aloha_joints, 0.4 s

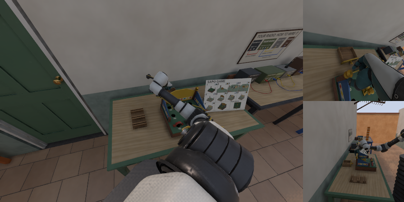R joints 8 48 97 12 -95 75, 410 -574 229, 0 0 -100, 24 -97 0, 18, tips 14 25 124, 15 70 125, 7 45 63, -10 43 56, -22 42 51. Torso joints 428. Base. Head -46 46. Camera 48 -64 772, 48 -50 -72, -72 -70 0
[0.145, 0.830, 1.685, 0.202, -1.650, 1.313, 0.18, 0.014, 0.025, 0.124, 0.015, 0.070, 0.125, 0.007, 0.045, 0.063, -0.010, 0.043, 0.056, -0.022, 0.042, 0.051, 0.428, 0.000, 0.000, 0.000, -0.800, 0.801]

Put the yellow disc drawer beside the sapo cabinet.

[0.406, 0.775, 1.590, 0.079, -1.796, 1.270, 0.30, 0.015, 0.017, 0.125, 0.015, 0.078, 0.125, 0.007, 0.044, 0.073, -0.010, 0.042, 0.063, -0.021, 0.040, 0.057, 0.428, 0.000, 0.000, 0.000, -0.799, 0.801]
